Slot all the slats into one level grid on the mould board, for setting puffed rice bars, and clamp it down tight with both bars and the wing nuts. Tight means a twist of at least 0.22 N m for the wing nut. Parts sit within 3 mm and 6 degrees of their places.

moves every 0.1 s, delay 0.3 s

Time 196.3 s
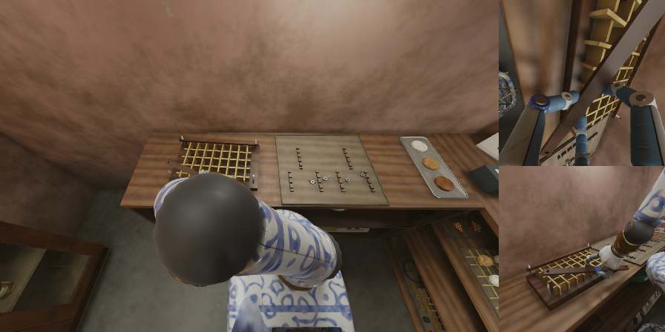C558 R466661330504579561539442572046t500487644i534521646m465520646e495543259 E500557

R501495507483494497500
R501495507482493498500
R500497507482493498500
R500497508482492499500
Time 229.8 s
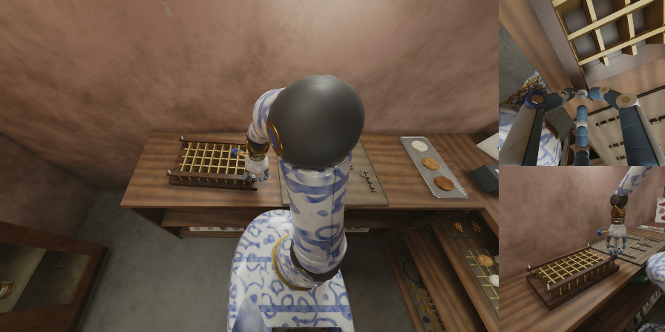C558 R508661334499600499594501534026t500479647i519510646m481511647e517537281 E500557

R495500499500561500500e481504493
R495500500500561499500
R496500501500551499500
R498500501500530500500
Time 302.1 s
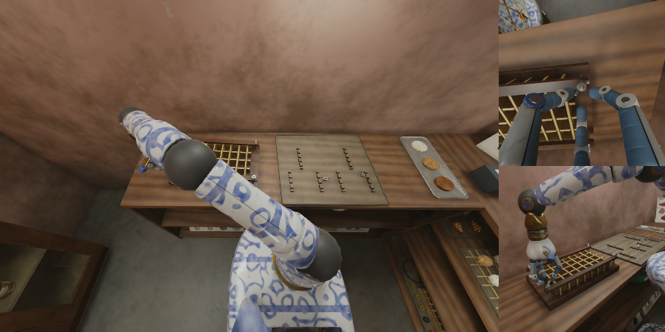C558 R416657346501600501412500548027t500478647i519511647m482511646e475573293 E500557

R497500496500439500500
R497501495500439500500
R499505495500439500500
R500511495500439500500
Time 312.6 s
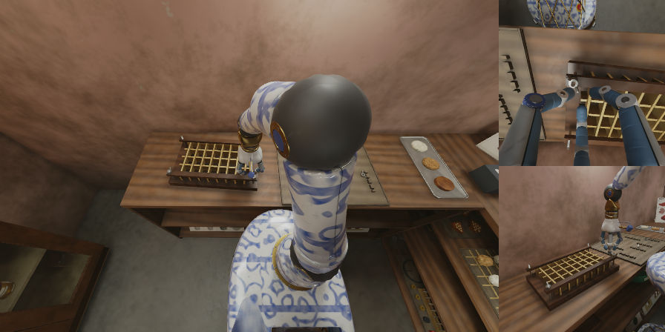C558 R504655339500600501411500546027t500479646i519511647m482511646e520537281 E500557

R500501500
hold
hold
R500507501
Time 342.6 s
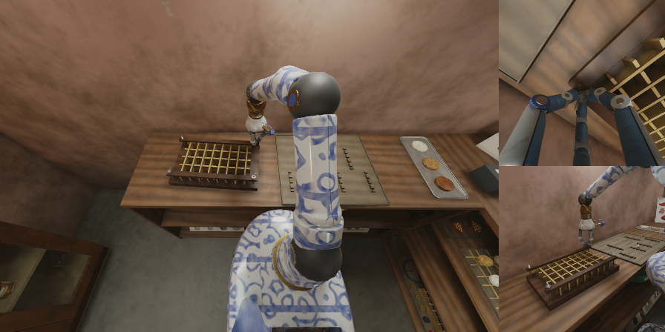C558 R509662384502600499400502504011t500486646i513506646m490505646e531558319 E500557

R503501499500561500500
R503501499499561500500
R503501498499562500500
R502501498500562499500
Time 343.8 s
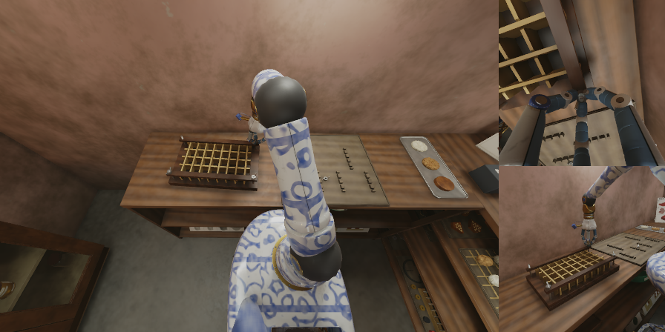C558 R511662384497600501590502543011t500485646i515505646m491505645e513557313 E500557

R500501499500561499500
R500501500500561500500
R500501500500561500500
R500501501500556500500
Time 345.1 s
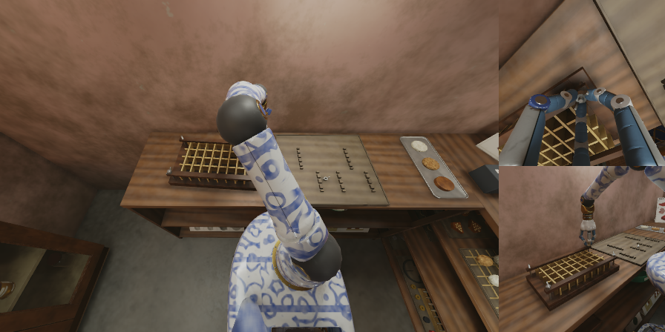C558 R510662383501600503536502407012t500484647i513506646m490504646e498562309 E500557

R500486497499465501500t500499499i503501499m499501499
R500490495497450501500t500496500i505502500m495504500
R502495496497443500500m494504501
R504498498499443500500i502502501m495504501
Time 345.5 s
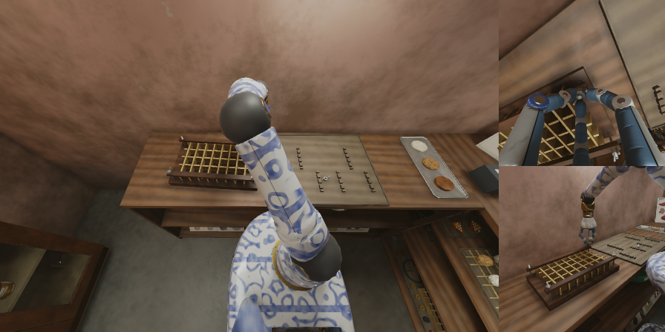C558 R510658383500600502560502420016t500482646i515507646m488505645e501559309 E500557

R504499501500442500500i501502500
R504499502500442500500e514496504
R504500503500442500500i500501500m499501500
R503500503500442500500
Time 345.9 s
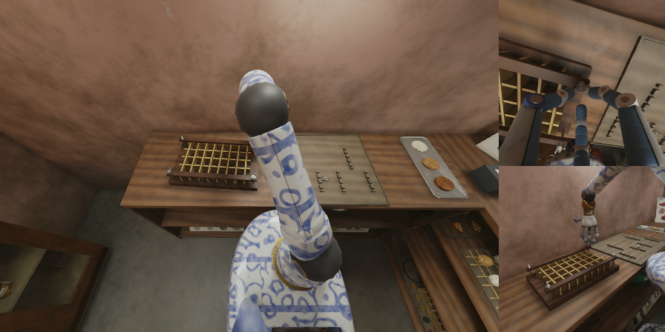C558 R511656382500600499599500490025t500479647i518510646m483510646e509556309 E500557

R503500504499442500500
R502499505499442500500
R500500505500442501500
R499500505500443501500
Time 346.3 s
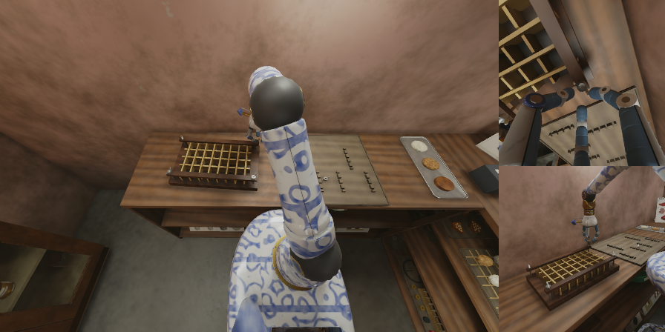C558 R513656383501600499574500567027t500479647i519511646m482510646e515555311 E500557

R499500504500443500500
R498500504500443500500
R497499504500442500500
R496500503500443500500
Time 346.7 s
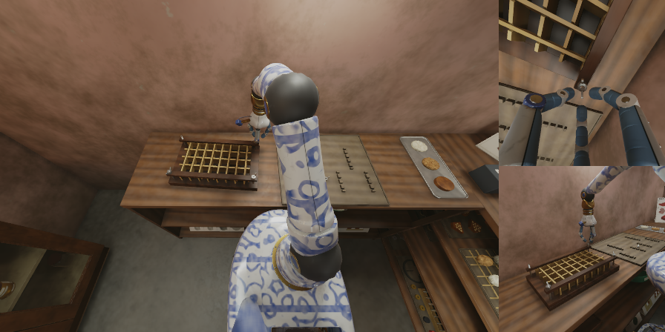C558 R512656385501600499499501600027t500479647i519511646m482510647e521555314 E500557

R495500501500442500500
R495500500500442500500
R495500499500442500500
R495500499500443500500
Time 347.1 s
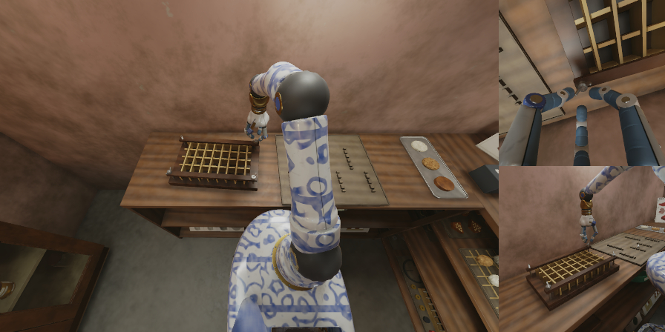C558 R510656386501600500424501566027t500479647i519511646m482510647e527555316 E500557

R496500498500443500500e509501502
R496502497500442500500e509501502
R497509496500443500500
R498514496500450500500
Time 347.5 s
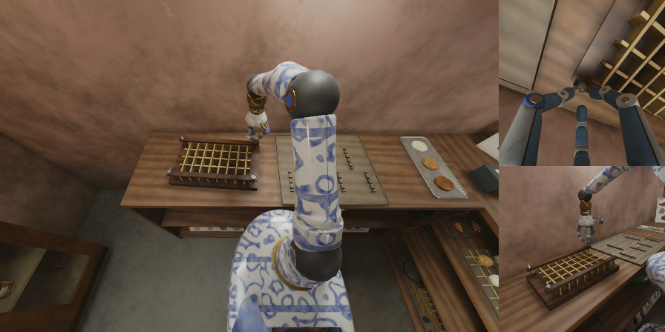C558 R508656386501600501401501487027t500479647i519511646m482510647e531556317 E500557

R500512499500490500500
R501505503500534500500
R502502503500557500500
R504500503500561500500
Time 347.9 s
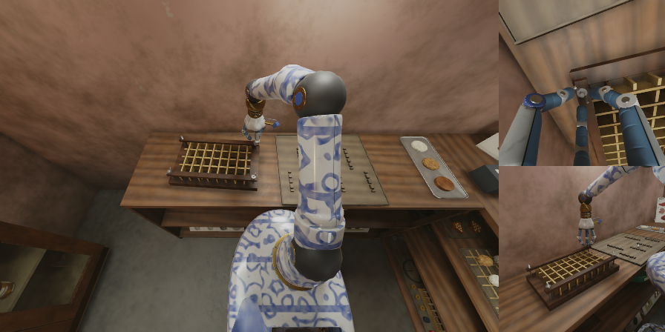C558 R508661384500600501423501436027t500479647i519511646m482510647e534557319 E500557

R505499502500562500500
R505499501500561500500
R505500500500561500500
R505500499500561500500
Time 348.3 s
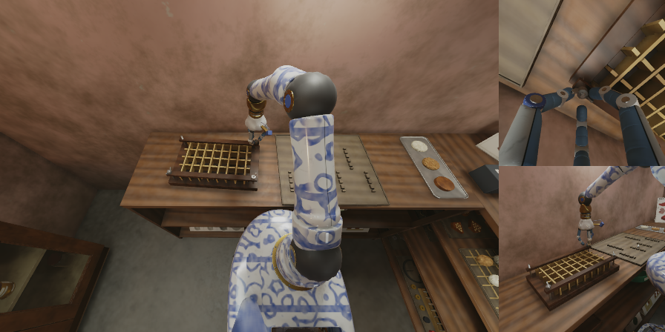C558 R509661386501600501401501516027t500479647i519511646m482510647e529558318 E500557

R505499498500562500500
R505499497500562500500
R503499496500561500500
R502500496500561500500e482500494
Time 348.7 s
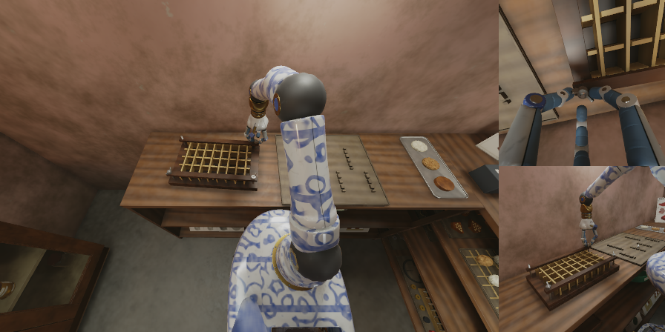C558 R511661386501600500451501587027t500479647i519511647m482510647e524557317 E500557

R502500496500562500500i498500500
R501500495500561500500
R500499495500561499500
R499499496500553499500t500501500
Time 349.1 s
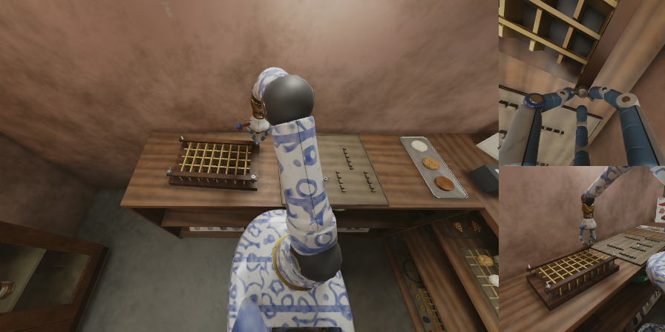C558 R512661384500600499537501593027t500478647i519510647m482510647e517557314 E500557

R500498500500512500500i497501499
R502497503500467500500
R502495505500444500500i499500499
R500493505500439500500i501500500
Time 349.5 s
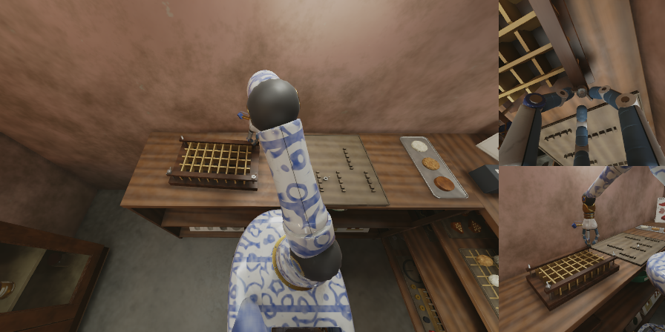C558 R513661383500600499584500555027t500478647i519511647m482510647e513557313 E500557

R499492505500438500500
R498492504500438500500
R496494504500439500500
R496496503500439500500
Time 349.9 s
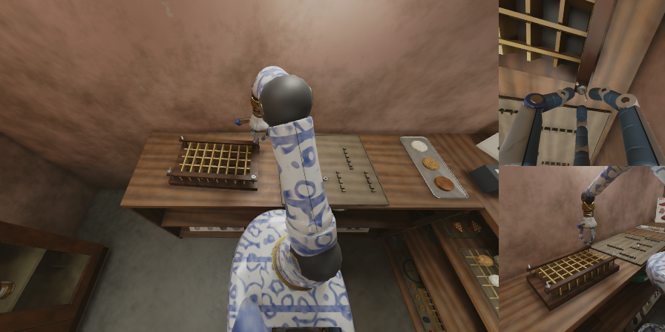C558 R512658385501600500514500599026t500479647i518511646m482510647e519556314 E500557

R495498502500439500500
R495499501500439500500
R495499500500439500500e509501504
R495500499499440500500
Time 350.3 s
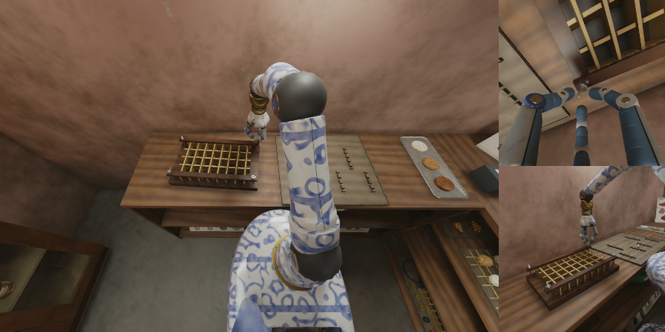C558 R511656386501600501432500573026t500479647i518511646m482510647e525555316 E500557

R495500498500440500500
R496500497500440500500
R497500496500439500500
R498503495500440500500
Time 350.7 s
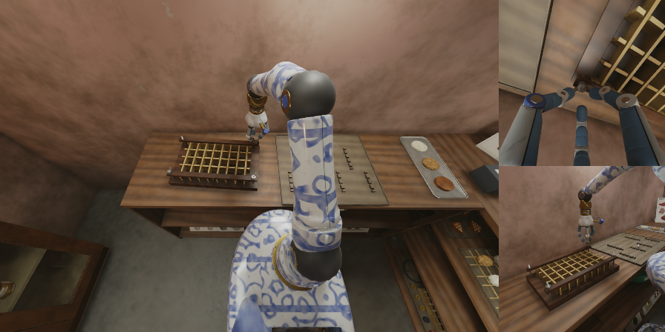C558 R508657386500600501400500494026t500479647i518511646m482510647e530556317 E500557

R499509495500439500500
R500514495500447500500
R500511499500489500500
R501505503500534500500
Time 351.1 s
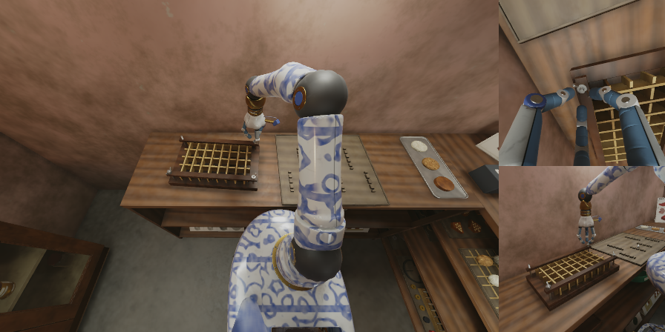C558 R508658384500600501443501418026t500479647i518511646m482510647e536557318 E500557

R501501505500557500500
R502500505500562500500
R503500504500562500500
R504500503500561500500
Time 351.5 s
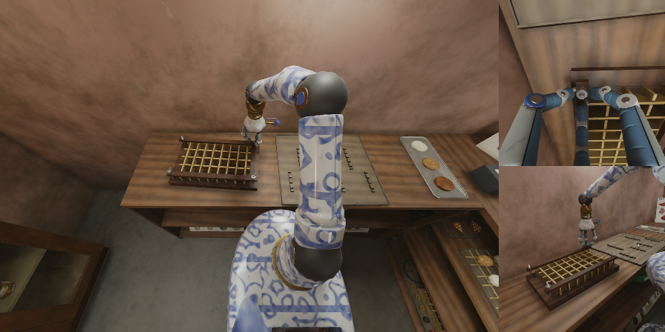C558 R508661384500600501425501434026t500479647i518511646m482510647e534558319 E500557

R504500502500561500500
R505500501500561500500e483499495
R505499500500562500500t500499500
R505499499500561500500i499499500
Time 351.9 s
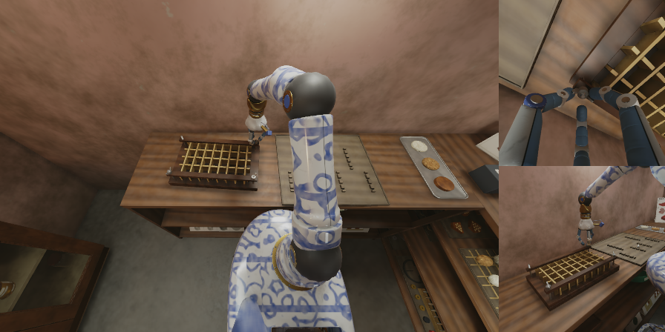C558 R509661386500600500402500517027t500479647i519511647m482510647e529558319 E500557

R505499498500561499500
R504499497500561499500
R503500496500562500500
R503500496500560500500
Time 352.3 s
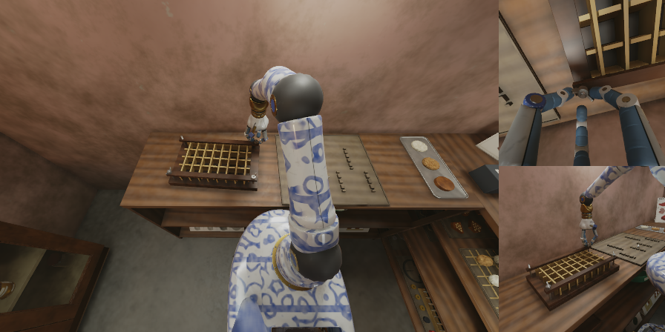C558 R511661386501600500452501588028t500478647i520511647m482510647e522557317 E500557

R502499495500561500500
R501499495500562500500t500501499i497501499
R500500495500562500500
R499500495500558499500
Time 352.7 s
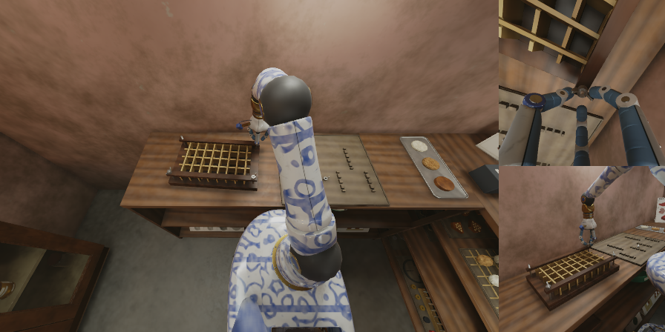C558 R513661384500600499538501593028t500478647i520510647m482510647e516557314 E500557

R499500497500537499500t500501500
R500500499500514500500t500501500i497501500
R500500500
Rt500501500
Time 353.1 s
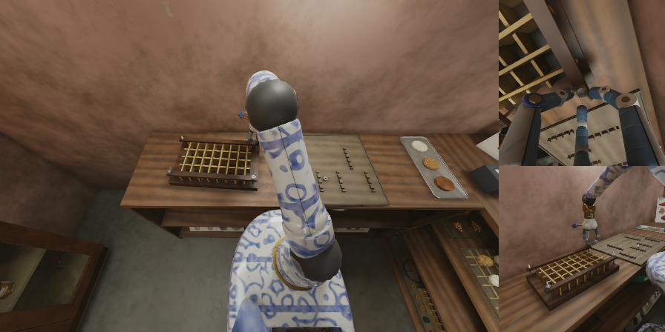C558 R513661383500600499591500541027t500478646i519510647m482510647e511557312 E500557

hold
hold
R501499501500477500500i498500499
R501497503500454500500
R502495504500444500500i500500499
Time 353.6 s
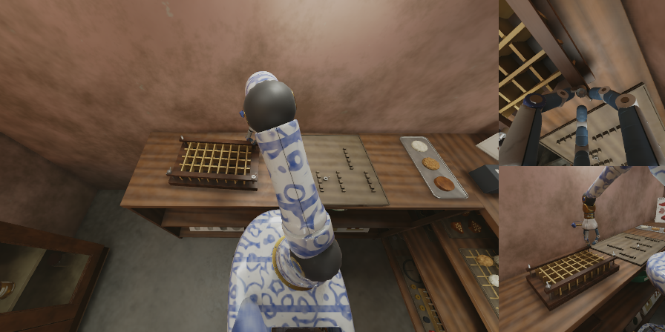C558 R512661383500600499592501539026t500479646i518511647m482510647e511557312 E500557

R500493505500443500500i501500500e513497503
R499492505500443500500t500499500i502500500e512498502
R498492505500443500500e513498503
R498494504500444500500e513499503
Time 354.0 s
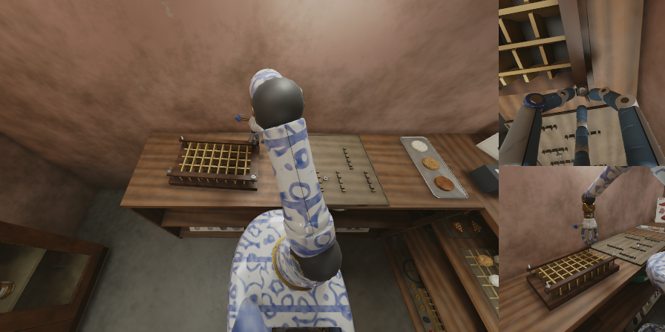C558 R513660384501600499552500586025t500479646i517511646m482510647e516556313 E500557

R497496503500444500500
R496498503500443500500
R496499502500443500500
R495500501500443500500
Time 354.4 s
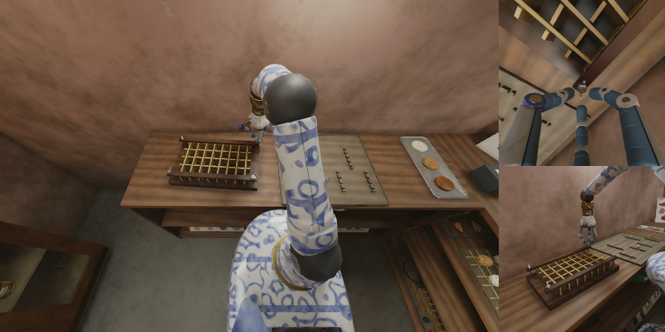C558 R511657386501600500472500596027t500478646i518511646m482510647e521555314 E500557

R495499500500444500500
R495499498499444500500
R496500497499444500500
R496501497500444500500
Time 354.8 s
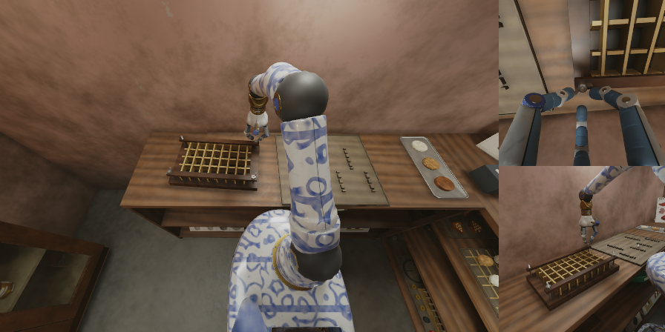C558 R509657386501600501410500544027t500478646i518511646m482510647e527556316 E500557

R497503497500443500500
R498508495500443500500
R499513495500452501500
R500511499500491501500
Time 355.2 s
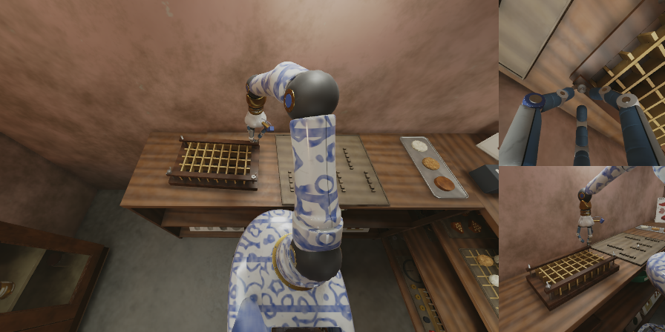C558 R508657385501600501407501464027t500478646i518511646m482510647e532556317 E500557

R501506503500535500500
R502502504500557500500e482500498
R503500504500562500500
R504499503500561500500
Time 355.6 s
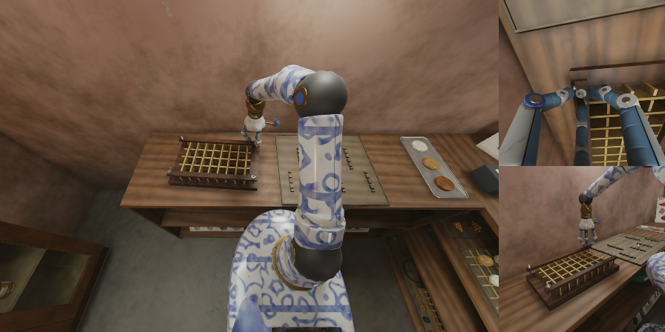C558 R508661384499600501426500432027t500478646i518511646m482510647e533557319 E500557

R505500502500562500500
R505499501500562500500
R505499500500561500500
R505499498500561500500
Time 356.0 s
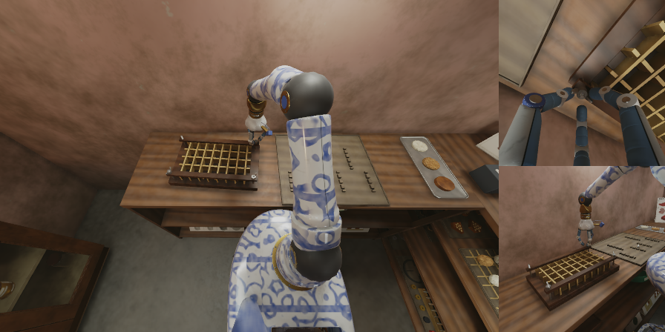C558 R509661386500600501401500514027t500478646i518511646m482510647e527557318 E500557

R504500497500561500500t500501501i500500501
R503500497500561500500
R503500496500560500500
R502500495500562500500i499499500
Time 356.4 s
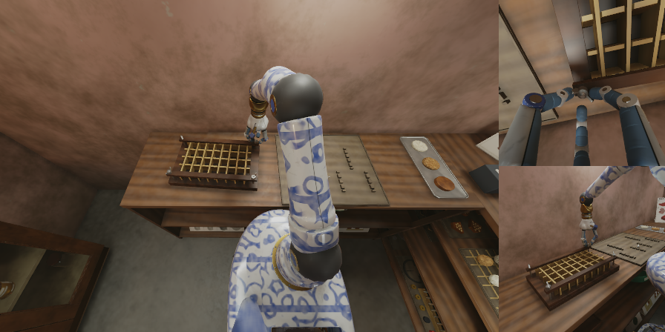C558 R511661386501600500450500586027t500478646i519511646m482510647e521557316 E500557

R501499496500561500500
R500500496499562500500t500500499i498499499e480502494
R499500495499561500500
R498500495500561499500t500501499i498500499
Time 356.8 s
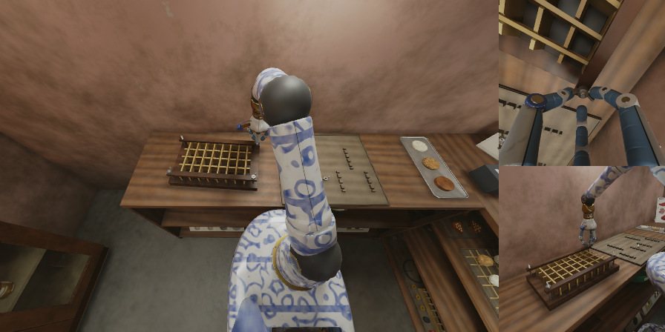C558 R512661384500600500536500593027t500479647i520511647m482510647e515557314 E500557

R498499496500553499500
R500498499500512500500
R502497503500467500500i498500499
R503494505500443500500
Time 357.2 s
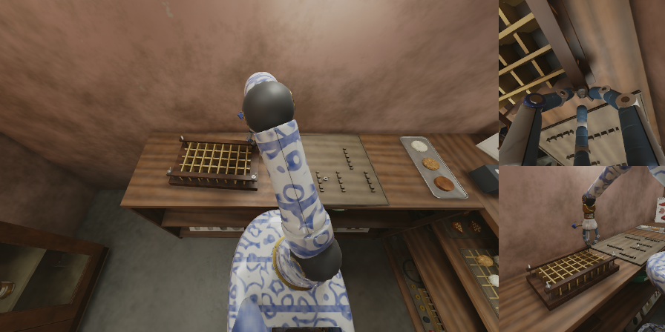C558 R512662382500600499595500532027t500478647i519510647m482510647e507558311 E500557

R501493505500439500500i500501500
R500492505500440500500i501500500
R500492505500439500500
R499494505500438500500
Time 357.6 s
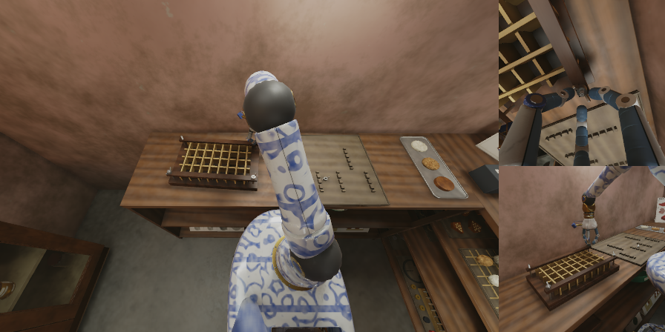C558 R512660383500600499572500570026t500479647i518510646m482510647e513557313 E500557

R498496504500439500500
R496498503500439500500
R495499503500439500500e510501504
R495500502499440500500e509502504
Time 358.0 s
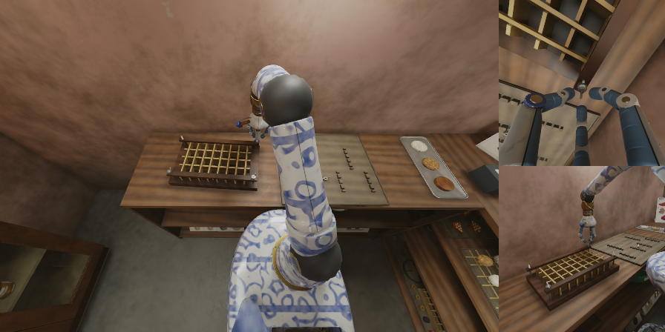C558 R512657385501600500491500600026t500479647i519510646m482510647e520555314 E500557

R495500500499439500500
R496500499500439500500
R496499498500439500500
R496500497500439500500
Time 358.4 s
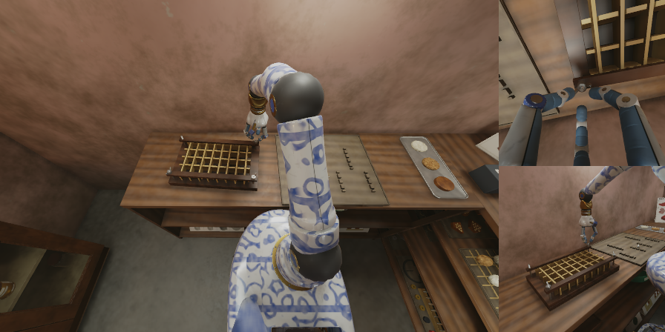C558 R510657386501600500417501556026t500479647i519510646m482510647e525556316 E500557

R496503496500440500500
R497509495500439500500
R498513496500447500500
R500511500500489501500
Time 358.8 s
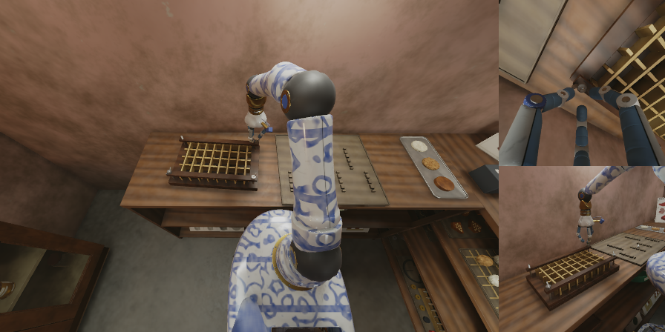C558 R508657385501600501404501471026t500479647i519510646m482510647e531556317 E500557

R501506503500534500500
R502502504500556500500
R503500503500561500500
R505499503500562500500e483500497
